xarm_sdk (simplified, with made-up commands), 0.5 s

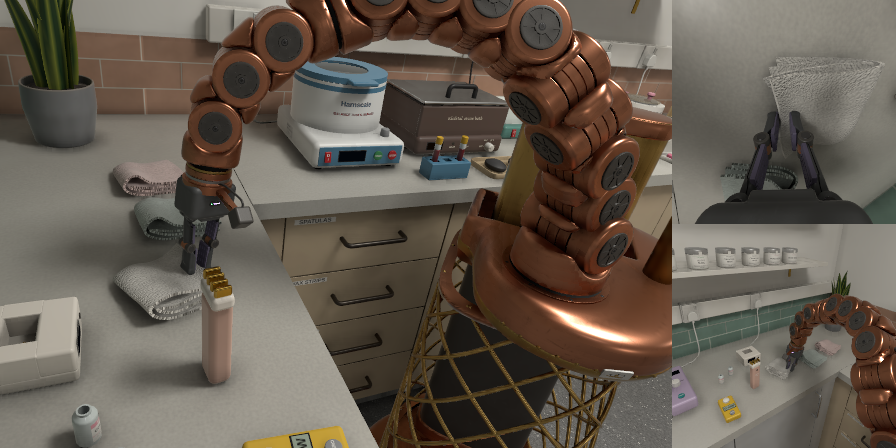R 354 -526 30, 13 -6 -99, 91 -39 14, 14. Camera 862 -147 472, -83 -27 -49, -38 92 13
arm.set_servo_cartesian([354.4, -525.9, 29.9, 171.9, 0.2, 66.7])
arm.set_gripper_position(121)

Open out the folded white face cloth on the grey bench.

arm.set_servo_cartesian([358.6, -527.2, 36.0, 172.3, 0.2, 66.8])
arm.set_gripper_position(39)
